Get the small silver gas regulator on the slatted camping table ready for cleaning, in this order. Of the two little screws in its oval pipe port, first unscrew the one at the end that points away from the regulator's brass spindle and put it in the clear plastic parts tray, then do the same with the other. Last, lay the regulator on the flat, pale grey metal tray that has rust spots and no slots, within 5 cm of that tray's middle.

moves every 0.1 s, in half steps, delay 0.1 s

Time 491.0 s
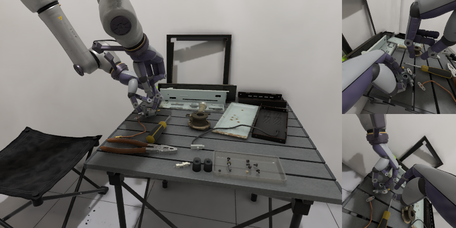C523 R484556413518598500531494595000t517537637i524566638m505536598r489531588 L478574425519579442405500469031t517471636i524426637m506422637r489472570

R488532511501510504500 Li501505499m499516494
R497534506500506503500 Li501505499m499516494
R500528503 Li501505499m499516494
R500518500 Li501505499m499516494
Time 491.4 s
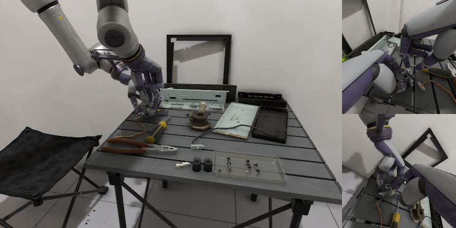C523 R482563415515599499538495592000t517537637i524566638m506536598r489531588 L478574425519579442405500469031t517471636i524426637m505422637r489472570

R500510500 Li501505499m499516494
Li501505499m499516494
Li501505499m499516494
Li501505499m499516494
R500500500500498500500 Li501505499m499516494
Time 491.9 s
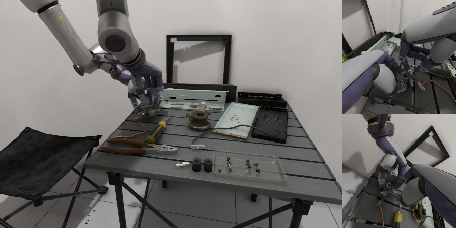C523 R482565415515599499538495592000t517537637i524566638m505536598r489531588 L478574425519579441405500469031t517471636i524426637m506422637r489472570

R500500500500494500500 Li501505499m499516494
R499500501500490497500 Li501505499m499516494
R499500501502484496500 Li501505499m499516494
R500502500502480496500 Li501505499m499516494
